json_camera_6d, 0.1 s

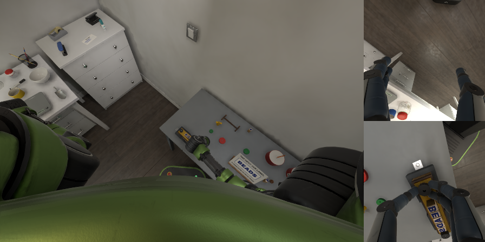R 123 176 971, -1 39 92, -86 46 -20, 16, tips 0 -19 145, 12 16 146, -12 13 145. L -721 99 790, 0 39 92, -8 92 -39, 126, tips 0 75 145, 12 -74 147, -12 -74 147. Base. Camera 1029, 0 -39 -92
{"right": {"position": [0.123, 0.176, 0.971], "rotation": [0.502, 0.799, -0.330, -0.865, 0.459, -0.205], "gripper": 0.016, "thumb": [0.000, -0.019, 0.145], "index": [0.012, 0.016, 0.146], "middle": [-0.012, 0.013, 0.145]}, "left": {"position": [-0.721, 0.099, 0.790], "rotation": [0.997, 0.070, -0.030, -0.076, 0.918, -0.390], "gripper": 0.126, "thumb": [0.000, 0.075, 0.145], "index": [0.012, -0.074, 0.147], "middle": [-0.012, -0.074, 0.147]}, "base": [0.000, 0.000, 0.000]}

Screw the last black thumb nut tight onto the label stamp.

{"right": {"position": [0.122, 0.175, 0.970], "rotation": [0.183, 0.905, -0.385, -0.983, 0.167, -0.074], "gripper": 0.002, "thumb": [0.000, -0.018, 0.144], "index": [0.012, 0.015, 0.145], "middle": [-0.012, 0.013, 0.145]}, "left": {"position": [-0.721, 0.099, 0.790], "rotation": [0.997, 0.070, -0.029, -0.076, 0.918, -0.389], "gripper": 0.126, "thumb": [0.000, 0.075, 0.145], "index": [0.012, -0.074, 0.147], "middle": [-0.012, -0.074, 0.147]}, "base": [0.000, 0.000, 0.000]}
